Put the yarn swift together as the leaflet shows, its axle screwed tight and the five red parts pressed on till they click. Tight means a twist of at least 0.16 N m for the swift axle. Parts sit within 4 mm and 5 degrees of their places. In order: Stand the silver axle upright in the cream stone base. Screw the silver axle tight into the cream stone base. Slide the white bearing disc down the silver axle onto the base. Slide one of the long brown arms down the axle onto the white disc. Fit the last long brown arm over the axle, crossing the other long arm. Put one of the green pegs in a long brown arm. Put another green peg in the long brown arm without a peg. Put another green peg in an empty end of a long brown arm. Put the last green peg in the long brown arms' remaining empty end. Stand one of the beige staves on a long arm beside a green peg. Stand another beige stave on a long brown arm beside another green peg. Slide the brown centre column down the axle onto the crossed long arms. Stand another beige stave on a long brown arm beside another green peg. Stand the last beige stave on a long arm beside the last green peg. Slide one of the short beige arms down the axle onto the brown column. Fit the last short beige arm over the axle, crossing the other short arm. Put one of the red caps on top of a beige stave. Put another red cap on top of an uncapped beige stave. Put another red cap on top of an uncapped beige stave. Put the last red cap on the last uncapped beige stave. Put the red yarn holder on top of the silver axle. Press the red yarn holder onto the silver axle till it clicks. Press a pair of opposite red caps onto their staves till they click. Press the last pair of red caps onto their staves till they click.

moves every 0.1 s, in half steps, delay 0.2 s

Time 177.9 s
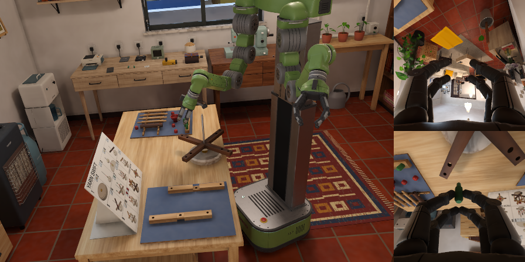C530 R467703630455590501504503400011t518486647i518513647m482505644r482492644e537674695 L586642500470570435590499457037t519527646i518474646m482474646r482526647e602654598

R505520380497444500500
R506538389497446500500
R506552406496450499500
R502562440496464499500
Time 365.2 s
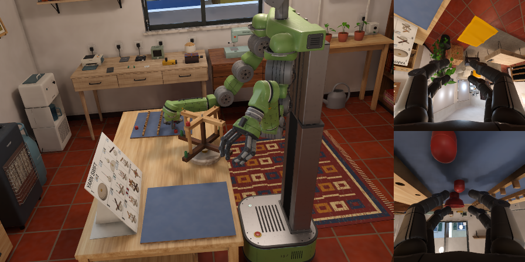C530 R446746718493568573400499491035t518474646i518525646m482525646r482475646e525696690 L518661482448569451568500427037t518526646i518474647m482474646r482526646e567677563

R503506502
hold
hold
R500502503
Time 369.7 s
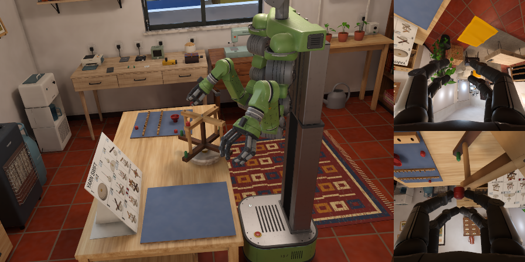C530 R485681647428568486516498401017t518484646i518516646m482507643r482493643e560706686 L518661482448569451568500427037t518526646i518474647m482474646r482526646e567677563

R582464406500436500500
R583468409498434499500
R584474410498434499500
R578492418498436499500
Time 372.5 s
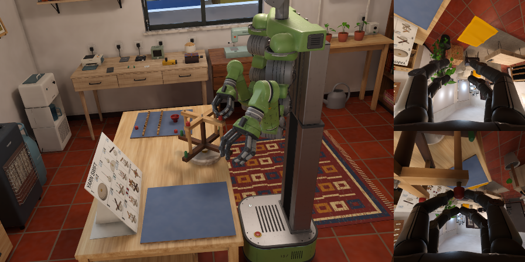C530 R515687611463567436586499448017t518484646i518516646m482507643r482493643e566710687 L518661482448569451568500427037t518526646i518474647m482474646r482526646e567677563

hold
hold
hold
Rt500505498i500491497
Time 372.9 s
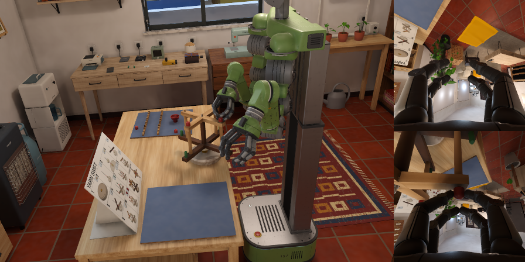C530 R515688611462567436586499448017t518484646i518516646m482507643r482493643e567710688 L518661482448569451568500427037t518526646i518474647m482474646r482526646e567677563

Rt500502500i500497499m500499500r500501500
Rt500499500i500501500m500501500r500499500
Rt500499500
Rt500498500i500502500m500502500r500498500
Rt500498500i500502500m500503500r500497500
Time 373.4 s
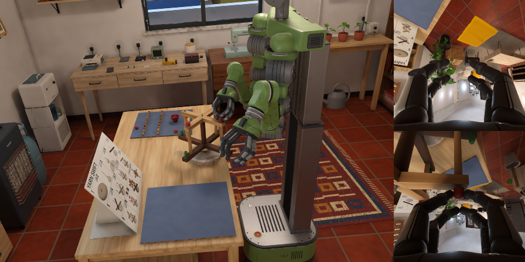C530 R515688611462567436586499448019t518482646i518517646m482508644r482493644e567710688 L518661482448569451568500427037t518526646i518474647m482474646r482526646e567677563

Rt500495500i500506500m500509501r500491501
Rt500494500i500507500m500513502r500486502
Rm500513502r500487502
Rm500509502r500491502
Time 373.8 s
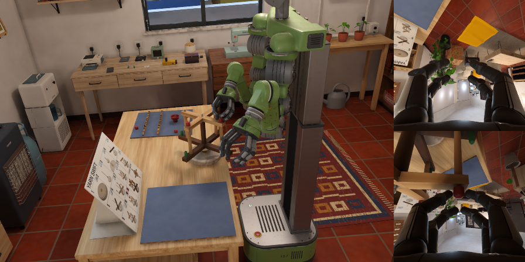C530 R515688611462567436586499448027t518478646i518521647m482513644r482487644e567710688 L518661482448569451568500427037t518526646i518474647m482474646r482526646e567677563

R499500504m500505501r500495501
R499482504m500503501
R498462506
R489450515502506501500
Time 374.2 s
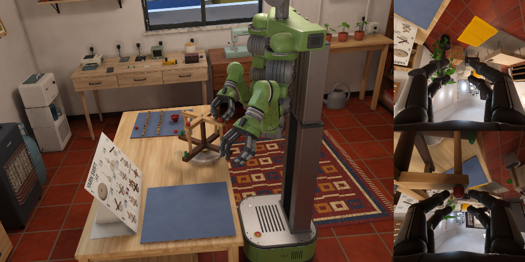C530 R515688611462567436586499448035t518475646i518525647m482524646r482476646e566710687 L518661482448569451568500427037t518526646i518474647m482474646r482526646e567677563

R474450526502514501500
R448462544503524500500
R424478564503534500500
R408494577504538501500
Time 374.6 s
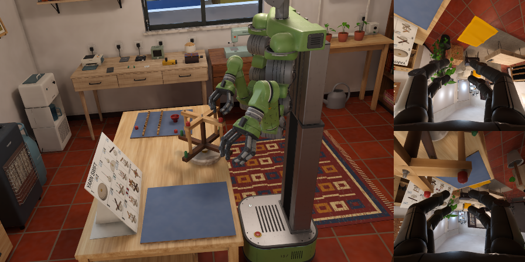C530 R510677616457568441580500441035t518475646i518526647m482525647r482475646e559705682 L518662482448569451568500427037t518526646i518474647m482474646r482526646e567677563

R400508581503540502500
R397516578503540502500
R398522577503540502500
R397524581503540502500
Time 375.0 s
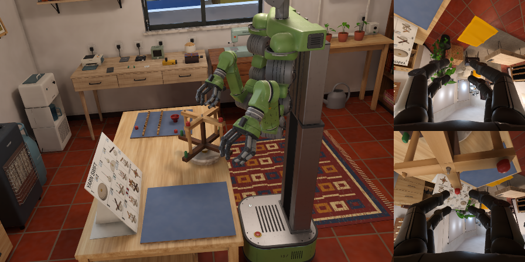C530 R489677631442569456562501421035t518475646i518526647m482525647r482475646e554703684 L518661482448569451568500427037t518526646i518474647m482474646r482526646e567677563

R399526585503538502500
R399526590502538501500
R400526591500538503500
R401526589500536503500
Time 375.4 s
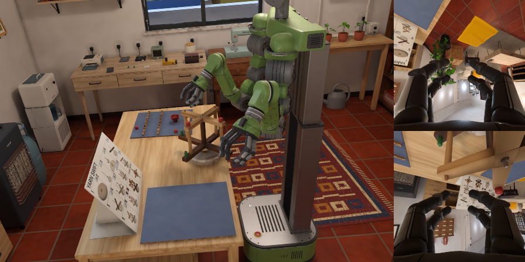C530 R470681646433569472541503409035t518475646i518526647m482525647r482475646e547704687 L518662482448569451568500427037t518526646i518474647m482474646r482526646e567677563

R403526588500536503500
R401526586498534503500
R399528582498532503500
R399530582498532503500
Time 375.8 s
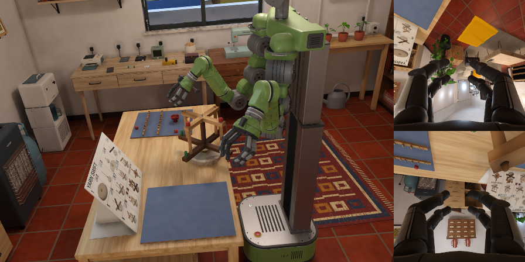C530 R449685665428569490517503401035t518475646i518526647m482525647r482475646e540703690 L518661482448569451568500427037t518526646i518474647m482474646r482526646e567677563

R399534582498530503500
R399540582498528503500
R400546581498526503500
R400546581498524503500
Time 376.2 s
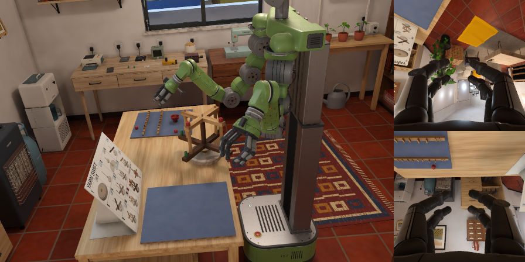C530 R428692683427568504495501400035t518475646i518526647m482525647r482475646e531699694 L518661482448569451568500427037t518526646i518474647m482474646r482526646e567677563

R400542581499522502500
R398540580499520502500
R402540575499516502500
R410536571499514502500
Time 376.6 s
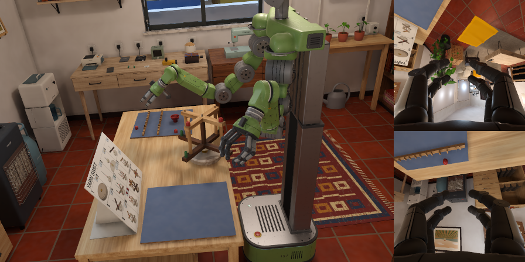C530 R407700700429568516478500402035t518475646i518526647m482525647r482475646e519691698 L518661482448569451568500427037t518526646i518474647m482474646r482526646e567677563

R419528568499510502500
R440520553499508504500
R460512535
R481508516
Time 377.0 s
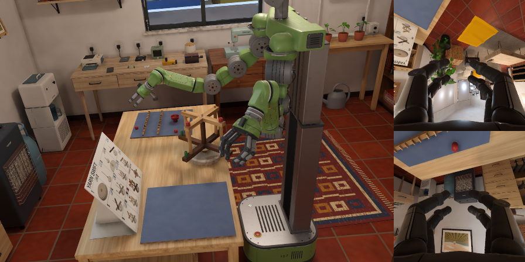C530 R387707716431568523468500405035t518475646i518526647m482525647r482475646e507677703 L518661482448569451568500427037t518526646i518474647m482474646r482526646e567677563

hold
R503504500500500500500
hold
hold
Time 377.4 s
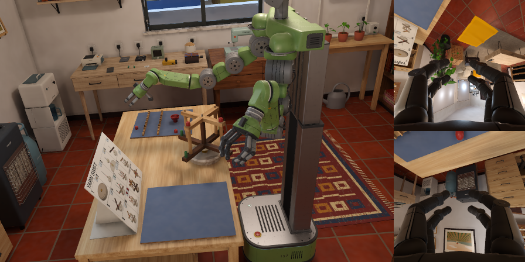C530 R385708718430568523468500405035t518475646i518526647m482525647r482475646e505674704 L518661482448569451568500427037t518526646i518474647m482474646r482526646e567677563

hold
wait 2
R502500501
hold
R502502501
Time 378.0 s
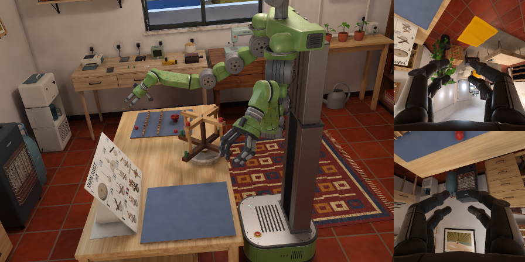C530 R385708717430568523468500405035t518475646i518526647m482525647r482475646e505674704 L518661482448569451568500427037t518526646i518474647m482474646r482526646e567677563

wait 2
R500504503e496502485 L502504504e498504482
R500514503e496512485 L502514504e498514482
R502528501e497524483 L504528505e498526482
R502542501e499534484 L504540505e499538484
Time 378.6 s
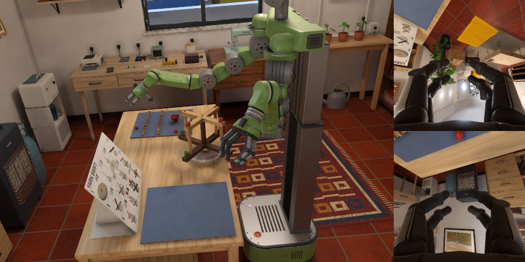C530 R385709718430568523468500405035t518475646i518526647m482525647r482475646e505676704 L518663482448569451568500427037t518526646i518474647m482474646r482526646e567678563

R500554503e499540484 L502552504e499548487
R502554504e499542484 L502552504e501548486
R502546504e499540484 L501546506e499544484
R503542502e498538486 L502540504e499540484
